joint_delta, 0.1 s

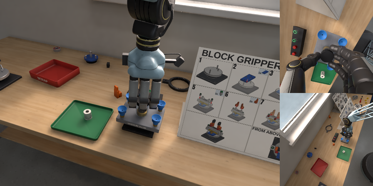R joints -21 34 -27 106 21 45 147, 702 1 120, 0 0 -100, -96 -27 0, 38, tips 0 -29 175, 30 18 175, 0 32 178, -30 18 175. Torso joints 505. Camera 283 -93 473, 77 19 -61, 29 -96 6

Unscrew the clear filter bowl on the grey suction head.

R544488559501454491293485t500519493i500499500m500484496r500499500
